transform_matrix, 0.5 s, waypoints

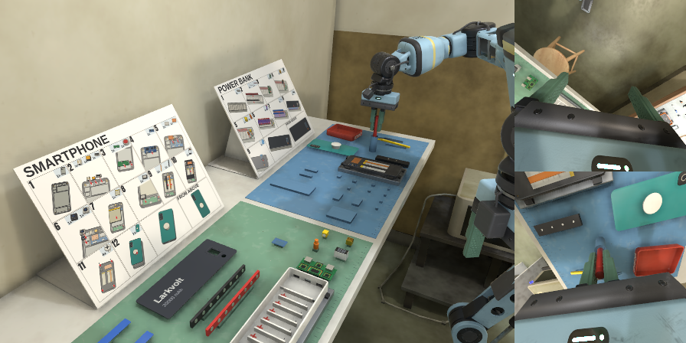R 363 -484 910, 0 0 -100, 93 -36 0, 11. L 290 389 1041, 0 0 -100, -25 97 0, 110. Base. Camera 529 855 1418, 16 -87 -46, -98 -17 0
right matrix: 0.359 0.933 0.003 0.363 0.933 -0.359 0.002 -0.484 0.003 0.002 -1.000 0.910; gripper: 0.011
left matrix: -0.967 -0.255 -0.003 0.290 -0.255 0.967 0.001 0.389 0.003 0.002 -1.000 1.041; gripper: 0.110
base: 0.000 0.000 0.000

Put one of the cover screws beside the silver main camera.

right matrix: 0.359 0.933 0.001 0.363 0.933 -0.359 0.003 -0.484 0.003 0.000 -1.000 0.934; gripper: 0.007
